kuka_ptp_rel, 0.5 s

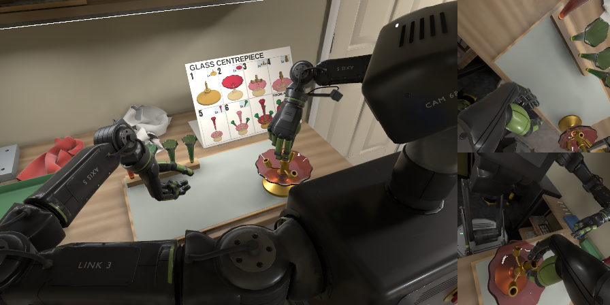R joints 105 33 -113 88 -38 71 93, 431 -92 136, 0 0 -100, -60 80 0, 19, tips 15 29 125, 24 62 125, 6 64 125, -10 42 56, -22 42 50. L joints 89 71 -89 111 -68 71 -52, 421 208 154, 3 -91 -41, 1 -41 91, 22, tips 15 -28 124, 24 -65 125, 6 -66 125, -10 -41 66, -21 -39 59. Torso joints 430. Base. Camera -135 324 700, 71 -30 -63, -39 -92 0

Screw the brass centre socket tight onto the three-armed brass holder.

R: PTP_REL {A1 -3.46, A2 -16.52, A3 4.00, A4 -12.91, A5 -11.18, A6 31.39, A7 -43.91}
R: GRIP(32.8)
R: SET_thumb({thumb_x 0.0, thumb_y -4.3, thumb_z -1.2})
R: SET_index({index_x -1.1, index_y 5.9, index_z 0.1})
R: SET_middle({middle_x 0.0, middle_y 3.7, middle_z 0.1})
R: SET_ring({ring_x 0.2, ring_y -1.0, ring_z 8.1})
R: SET_little({little_x 1.0, little_y -2.7, little_z 6.0})
L: PTP_REL {A1 0.02, A2 0.01, A3 0.00, A4 0.06, A5 -0.02, A6 0.00, A7 0.06}
L: GRIP(22.3)
